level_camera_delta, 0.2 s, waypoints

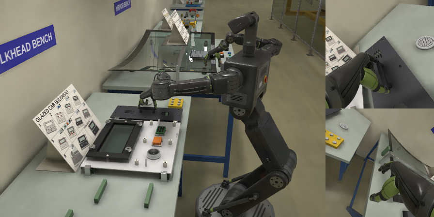R 343 649 2057, 0 100 0, -93 0 37, 81, tips 15 -1 125, 24 94 126, 7 95 125, -10 40 66, -21 39 59. L -105 780 1647, 0 100 0, 99 0 -15, 61, tips 15 5 125, 15 -99 126, 6 -44 71, -10 -40 63, -21 -39 57. Base. Camera 846, -1 43 90, 100 1 0

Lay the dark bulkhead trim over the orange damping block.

R500500500500500500499t500499500m500500500r500500500l500500500 L499501500500500500485t502465501i501533502m501500498r500500498l501500499 B500500500
